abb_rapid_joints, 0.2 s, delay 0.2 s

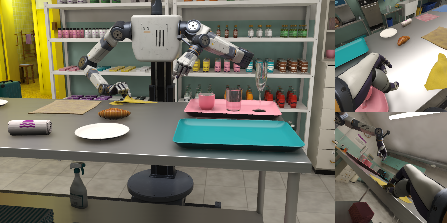R joints -24 50 -30 118 9 28 13, 340 -102 922, 56 66 -50, 30 40 86, 0, tips 15 35 125, 17 49 125, 6 43 74, -9 41 66, -21 39 59. L joints 30 60 -30 128 63 -66 49, 471 176 1052, -7 -42 -90, -98 18 -1, 32, tips 15 -15 124, 15 -79 125, 6 -43 75, -10 -40 66, -21 -39 59. Torso joints 771. Base. Camera 2134 417 1288, -96 -16 -24, -17 99 -1
T_ROB_R: MoveAbsJ [-24.4,49.8,-29.9,118.2,9.2,27.9,13.4], vmax, fine, tool0;
T_ROB_R: g_MoveTo 0.0;
T_ROB_R: Set_thumb [15.2,35.4,125.3];
T_ROB_R: Set_index [17.3,49.5,125.1];
T_ROB_R: Set_middle [5.7,43.0,74.1];
T_ROB_R: Set_ring [-9.4,40.7,66.3];
T_ROB_R: Set_little [-20.9,38.8,59.4];
T_ROB_L: MoveAbsJ [30.2,59.6,-29.8,128.2,62.9,-65.6,49.4], vmax, fine, tool0;
T_ROB_L: g_MoveTo 31.9;
T_ROB_L: Set_thumb [14.8,-14.5,124.0];
T_ROB_L: Set_index [15.2,-79.5,125.1];
T_ROB_L: Set_middle [5.7,-43.2,74.5];
T_ROB_L: Set_ring [-9.8,-40.5,65.8];
T_ROB_L: Set_little [-21.3,-39.3,59.3];
Set_torso [771.0];
Set_base [0.0,0.0,0.0];

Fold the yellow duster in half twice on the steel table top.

T_ROB_R: MoveAbsJ [-24.9,49.2,-29.5,117.8,10.0,27.8,13.5], vmax, fine, tool0;
T_ROB_R: Set_thumb [15.3,46.9,122.5];
T_ROB_R: Set_index [17.5,42.4,122.4];
T_ROB_R: Set_middle [6.2,43.0,73.7];
T_ROB_R: Set_ring [-10.4,40.6,65.3];
T_ROB_R: Set_little [-20.9,38.8,58.4];
T_ROB_L: g_MoveTo 31.6;
T_ROB_L: Set_thumb [14.9,-14.4,124.0];
T_ROB_L: Set_index [14.4,-79.4,125.0];
T_ROB_L: Set_middle [5.7,-43.2,74.6];
T_ROB_L: Set_ring [-9.8,-40.5,65.9];
T_ROB_L: Set_little [-21.0,-39.3,59.4];
Set_base [0.0,-0.2,0.0];
